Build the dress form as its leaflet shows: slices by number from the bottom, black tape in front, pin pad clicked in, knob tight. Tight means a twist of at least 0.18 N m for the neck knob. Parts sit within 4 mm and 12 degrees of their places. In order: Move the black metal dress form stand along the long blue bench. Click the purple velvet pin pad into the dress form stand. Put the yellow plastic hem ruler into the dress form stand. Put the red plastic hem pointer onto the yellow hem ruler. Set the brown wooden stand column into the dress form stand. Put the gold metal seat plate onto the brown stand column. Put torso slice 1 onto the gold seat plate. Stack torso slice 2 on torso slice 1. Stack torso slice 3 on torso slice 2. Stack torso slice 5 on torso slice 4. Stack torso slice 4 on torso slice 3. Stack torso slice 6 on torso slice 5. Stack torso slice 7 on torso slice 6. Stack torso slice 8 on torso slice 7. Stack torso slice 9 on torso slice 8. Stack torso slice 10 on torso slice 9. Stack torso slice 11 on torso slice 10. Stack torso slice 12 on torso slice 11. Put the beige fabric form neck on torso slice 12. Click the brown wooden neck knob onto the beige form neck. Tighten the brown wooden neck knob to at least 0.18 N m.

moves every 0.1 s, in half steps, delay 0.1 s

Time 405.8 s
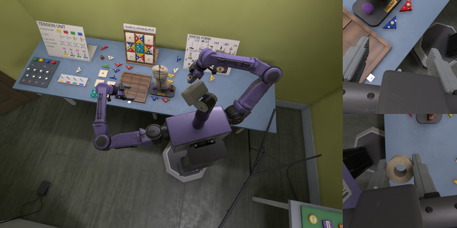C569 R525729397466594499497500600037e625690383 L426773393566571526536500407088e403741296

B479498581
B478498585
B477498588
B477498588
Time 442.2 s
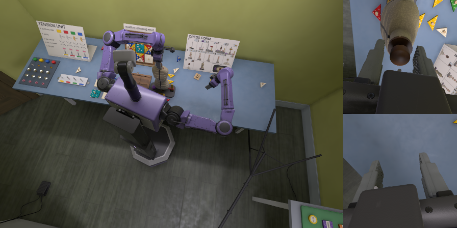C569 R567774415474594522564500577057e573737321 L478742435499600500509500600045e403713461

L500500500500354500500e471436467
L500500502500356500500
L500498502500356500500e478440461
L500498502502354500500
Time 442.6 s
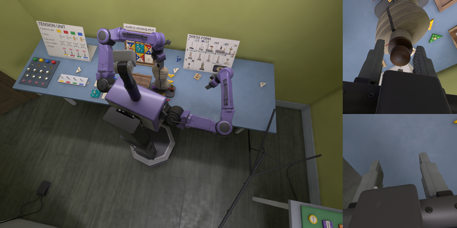C569 R567774415474594522564500577057e573737321 L478742435500600499445500583045e398703456

L500498500500354500500e482440453
L500500498500354500500
L500500498500354500500
L500498500500354500500e488444443
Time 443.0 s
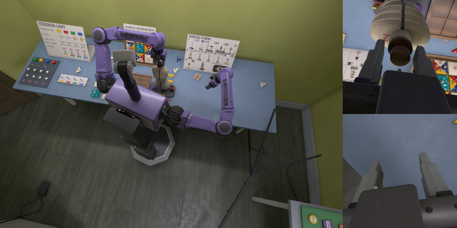C569 R567774415474594522564500577057e573737321 L478742435500600500402500521045e395693449

L498498500500354500500
L500498500500354500500
L498500500502354500500e497450432
L500500500502354500500
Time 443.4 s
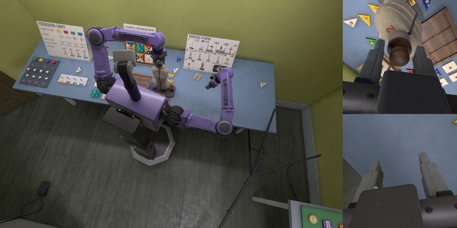C569 R567774415474594522564500577057e573737321 L478742435500600500421500439045e394685440

L500498502500354500500e500466444
L500498502500354500500e502480464
L500498502500354500500e501492484
L498500502500354500500e500498494
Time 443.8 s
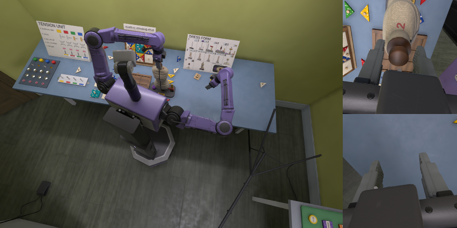C569 R567774415474594522564500577057e573737321 L478742435500600500477500403045e394679431

L498500500500362500500e498500500
L498500500500398500500e498502504
L500500498500440500500
L500500500500474500500
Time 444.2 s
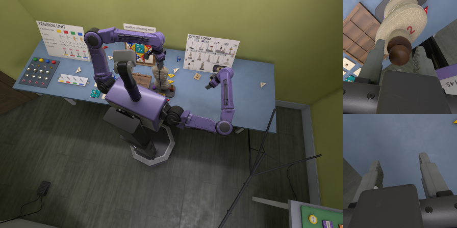C569 R567774415474594522564500577057e573737321 L478742436500600500551500414045e394678430

hold
hold
L500500500500500500460
L500500500500500500460
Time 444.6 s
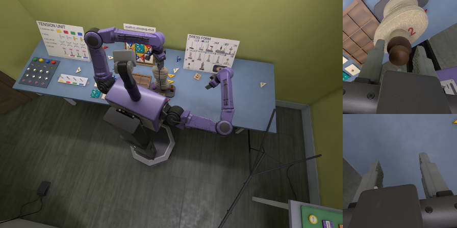C569 R567774415474594522564500577057e573737321 L478742436500600500557500418045e394678430

L500500500500500500463
hold
L500500498500508500500
L500500498500544500500
L500500498500586500500e496528548
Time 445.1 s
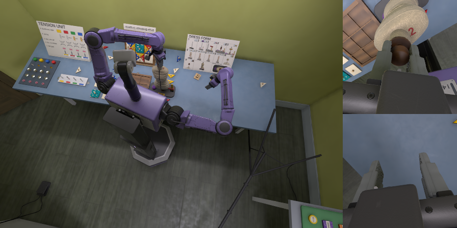C569 R567774415474594522564500577057e573737321 L478742436500600500556500417026e394678430

L500500498500620500500
L500500498498638500500
L500500498498644500500e503556572
L500500500498646500500
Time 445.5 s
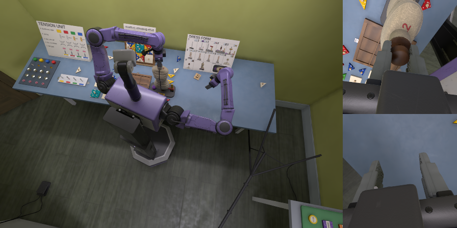C569 R567774415474594522564500577057e573737321 L478742436500600501500501400026e394683438

L500500500498646500500
L500500500498646500500e511562561
L500500500498646500500
L500500500498646500500e518566555
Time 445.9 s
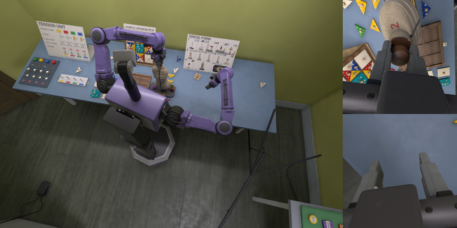C569 R567774415474594522564500577057e573737321 L478742435500600500430500428026e395691447

L500500500498646500500
L500500500500646500500e522568547
L500500500500646500500
L500502500500646500500
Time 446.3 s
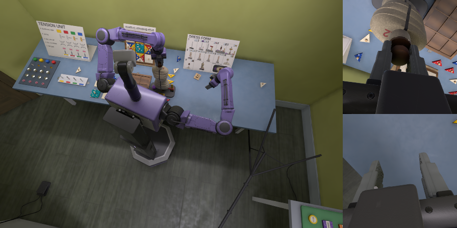C569 R567774415474594522564500577057e573737321 L478742435500600500400500498026e397701455

L500502500498646500500e529568533
L500502500498646500500
L502502498498646500500
L502502498498646498500
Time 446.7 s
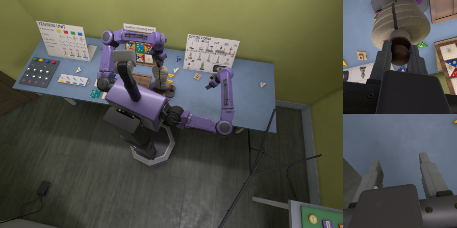C569 R567774415474594522564500577057e573737321 L478742436499600500427499568026e402711460

L502502498498646498500e517540513
L502502498498646498500e510526508
L502502498498646500500e504512504
L502502498498646500500e502506502
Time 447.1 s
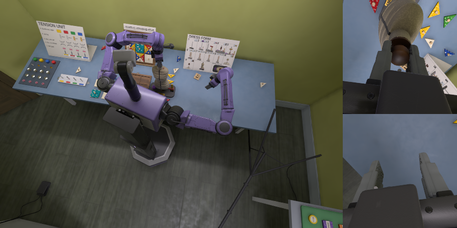C569 R567774415474594522564500577057e573737321 L478742436500600500495500600026e405718463

L502502498500648500500e502508502
L500502498500648500500
L500502498500648500500
L500502498500640500500
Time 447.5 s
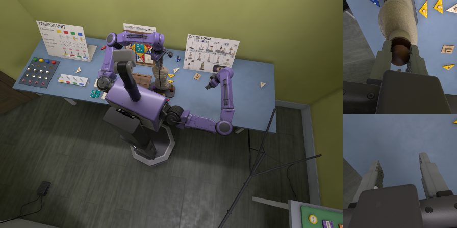C569 R567774415474594522564500577057e573737321 L478742436500600500566500575026e405719463

L500502498500604500500
hold
hold
hold
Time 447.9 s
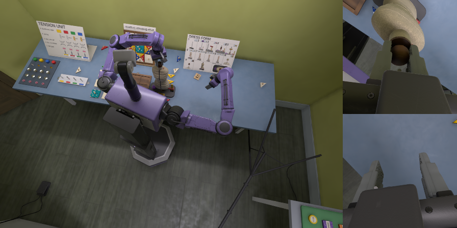C569 R567774415474594522564500577057e573737321 L478742436500600501595500530026e408724464

hold
hold
L500502498498500500519
hold
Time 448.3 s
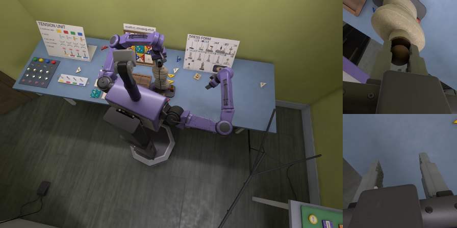C569 R567774415474594522564500577057e573737321 L478742436500600501596500528027e408724464

hold
hold
L500500500500492500500
L500500500500454500500
L500500500500410500500
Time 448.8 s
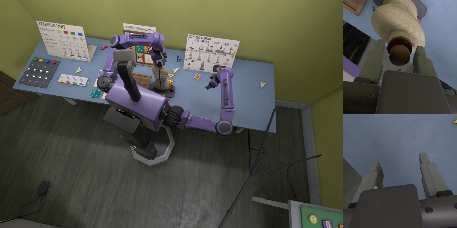C569 R567774415474594522564500577057e573737321 L478742435500600500596500529045e408725464

L500498500500372500500e474450491
L500498500500354500500
L500498500500348500500
L500500500500346500500e467436479
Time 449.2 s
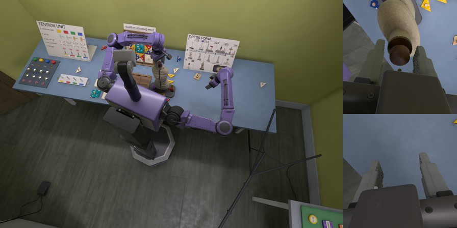C569 R567774415474594522564500577057e573737321 L478742435500600500567500574045e405719463

L500500502500346500500
L500500500500346500500
L500498502500346500500e471432465
L498498500500346500500
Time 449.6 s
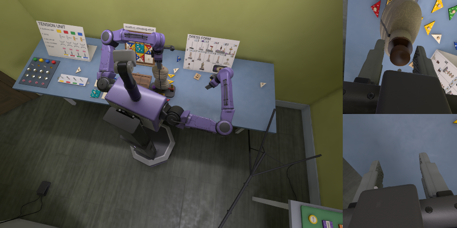C569 R567774415474594522564500577057e573737321 L478742435499600500492500600045e400708459

L498498500500344498500e474436459
L500498500502344500500
L500498500502344500500
L500498500500346500500e484438445
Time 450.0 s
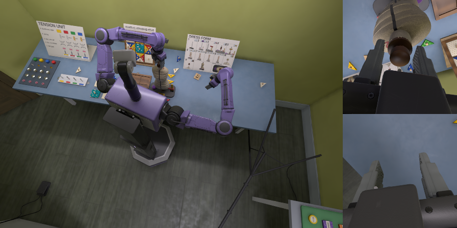C569 R567774415474594522564500577057e573737321 L478742435500600499428500570045e396698453

L500500500500346500500
L500500500500346500500
L500500502500346500500e493444434
L500498500500346500500
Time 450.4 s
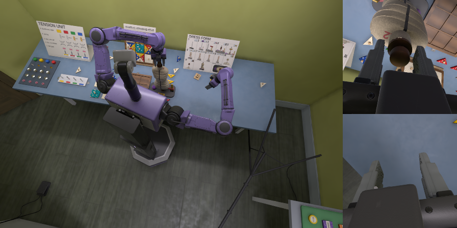C569 R567774415474594522564500577057e573737321 L478742435500600500401500485045e394688444

L500498500500346500500
L500498500502346500500e501458434
L500498502502344500500e502472456
L500500502500344500500e499490482
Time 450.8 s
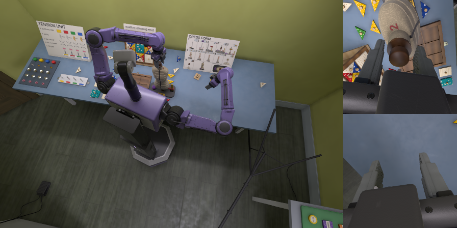C569 R567774415474594522564500577057e573737321 L478742435500600500443500418045e394680433

L498500502500346500500e500496496
L498500502500346500500e500500498
L498500500500346500500e500498498
L500500498500344500500e500500500
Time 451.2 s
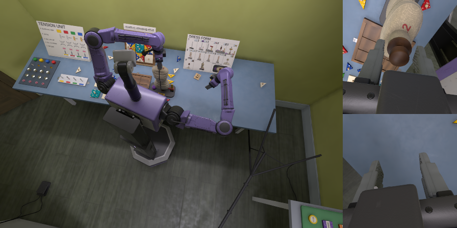C569 R567774415474594522564500577057e573737321 L478742436500600500521500402045e394678430

L500500498500344500500e500502502
L500500500500344500500e500502502
L500500502500346500500e500500500
L498500502500352500500e500496496
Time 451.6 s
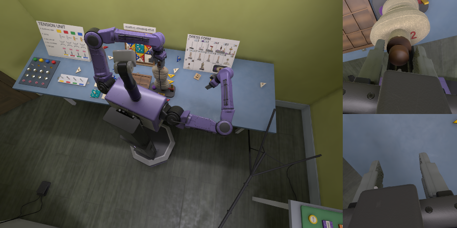C569 R567774415474594522564500577057e573737321 L478742435500600500586500449045e394679430

L500500500500390500500
hold
hold
hold
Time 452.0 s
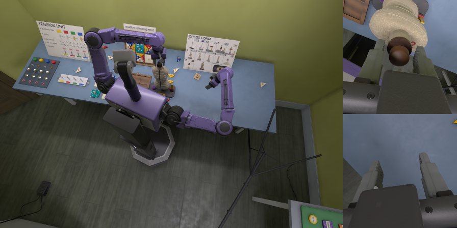C569 R567774415474594522564500577057e573737321 L478742436500600500599500512045e395678429

hold
L500500502500500500460
L500500500500500500460
L500500500500500500460
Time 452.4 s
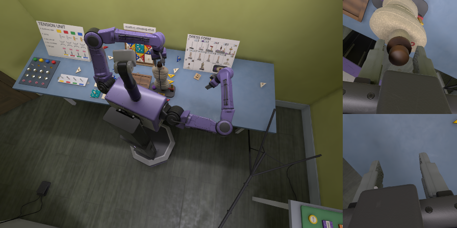C569 R567774415474594522564500577057e573737321 L478742436500600500599500515044e395678429

L502498500500500500490
L502498500500508500490
L502500500500546500490e497518530
L502500500500590500500
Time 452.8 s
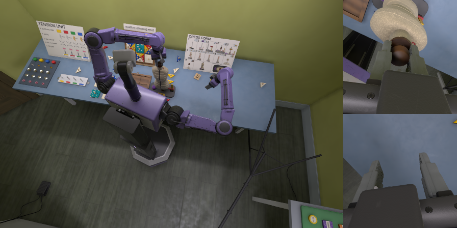C569 R567774415474594522564500577057e573737321 L478742436499600500599501514026e395678429

L502500500500626500500e495546572
L502500500500646500500
L502500500498654500500e503558576
L502500500498656500500
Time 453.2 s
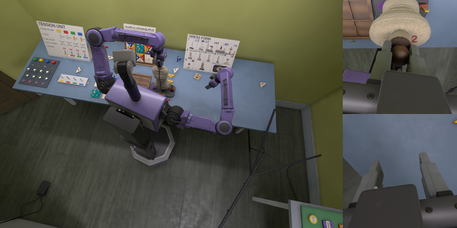C569 R567774415474594522564500577057e573737321 L478742436500600501588501453026e394683437

L502500500498656500500e509564568
L502500500498656498500
L502500500498656498500e515570563
L502500500498656498500
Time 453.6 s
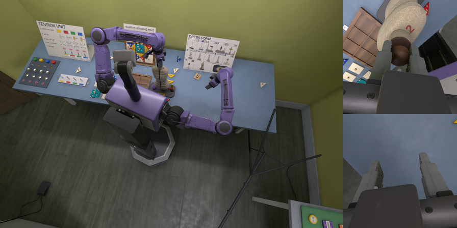C569 R567774415474594522564500577057e573737321 L478742436499600501526501403026e395692448

L502500498498656500500e522572553
L502500498498654500500
L502500498498656500500e528572543
L502500498498656500500
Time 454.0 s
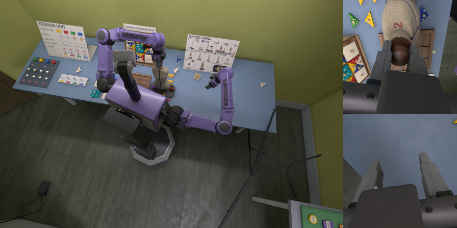C569 R567774415474594522564500577057e573737321 L478742436500600500447500415026e398702456

L502500500498656500500e533574535
L502500500498656500500
L502500500498656498500
L502500500498656498500e523548515
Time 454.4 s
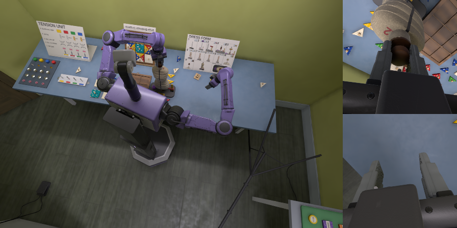C569 R567774415474594522564500577057e573737321 L478742436499600500402499480026e402712461

L502500500498656498500e516530509
L502500500500656498500e508512502
L502500500500656498500e504508502
L504500500500656498500e500506502
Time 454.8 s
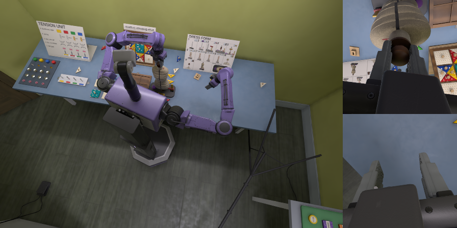C569 R567774415474594522564500577057e573737321 L478742436499600500419500558026e405718463

L504500500500656498500e502506502
L504500500498656500500e500502500
L502500500498656500500e500502500
L502500500498654500500e500500500
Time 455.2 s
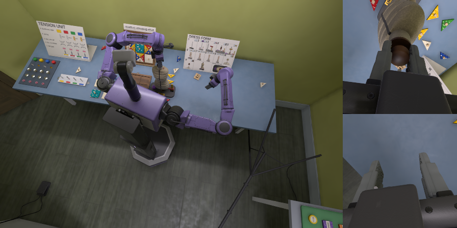C569 R567774415474594522564500577057e573737321 L478742436500600500487500599026e405718463

L502500500498654500500e502506502
L502500498498654500500
L502500498500656500500
L502500500500648500500
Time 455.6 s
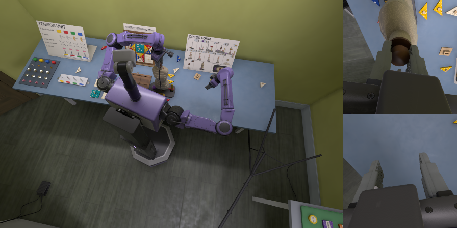C569 R567774415474594522564500577057e573737321 L478742436500600500563500577026e405719463

L502500500498610500500
L502500500498566500500
hold
hold
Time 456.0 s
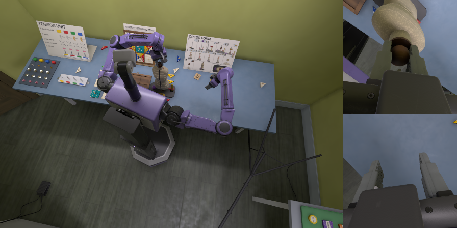C569 R567774415474594522564500577057e573737321 L478742436500600500595500531026e408725464

hold
hold
L502500500500500500519
hold
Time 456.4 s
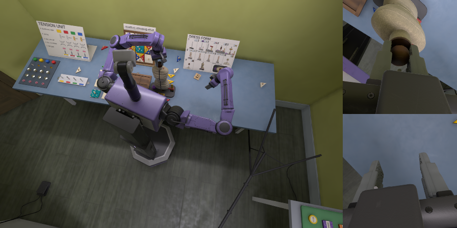C569 R567774415474594522564500577057e573737321 L478742436500600500596500528026e409725464

hold
hold
L500500498500492500500
L500500498500458500500
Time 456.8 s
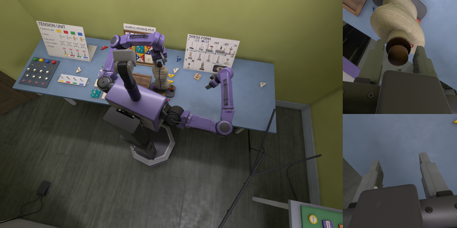C569 R567774415474594522564500577057e573737321 L478742436500600500596500528045e409725464

L500500500500420500500
L500500500500386500500
L498500500500370500500
L498500500500364498500e469446487
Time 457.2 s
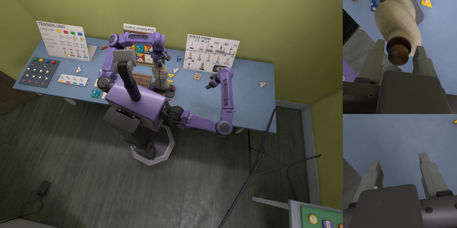C569 R567774415474594522564500577057e573737321 L478743436499600500577501563045e407722464

L498500500500364498500
L500500500500364498500
L500498500500364500500e473442477
L500498500500364500500
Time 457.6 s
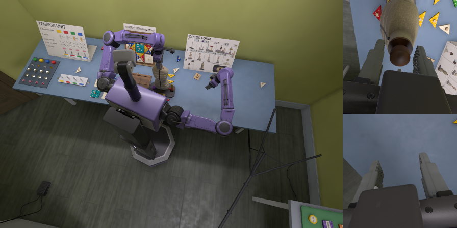C569 R567774415474594522564500577057e573737321 L478743435500600500516500599045e402713461

L500498500500370500500
L500500500500404500500
L500500502500442500500
hold
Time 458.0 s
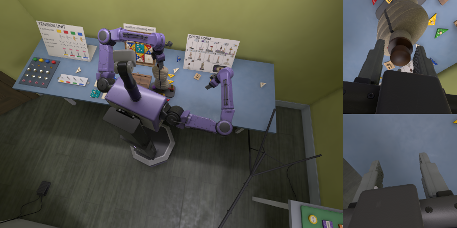C569 R567774415474594522564500577057e573737321 L478743435500600500458500591045e399704457

hold
hold
L500500500500500500460
L500498498500502500460
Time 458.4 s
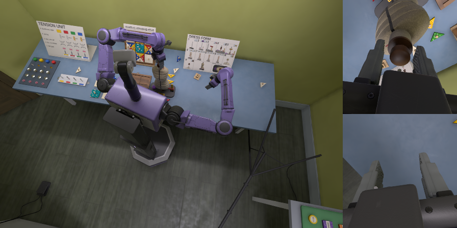C569 R567774415474594522564500577057e573737321 L478743436500600499448500586045e398703456

L500500500500502500460
L500500498
L500500498500506500500
L500500498500540500500
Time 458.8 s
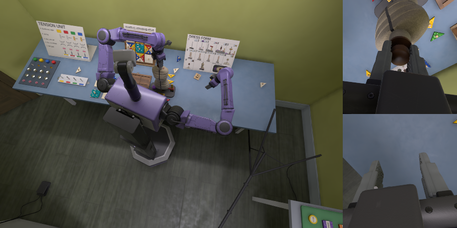C569 R567774415474594522564500577057e573737321 L478743436500600500449500586026e398703456

L498500498500580500500e513538521
L498500498500614500500
L498500498500630500500
L498498498500636500500e529564527
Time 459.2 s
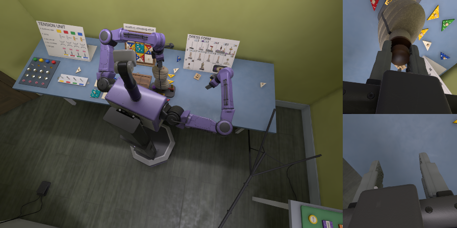C569 R568774415474594522564500577057e573737321 L478743436499600500486500599026e400706458

L498498500500636498500
L500498500498636498500
L500498500498636498500
L500500500498638500500
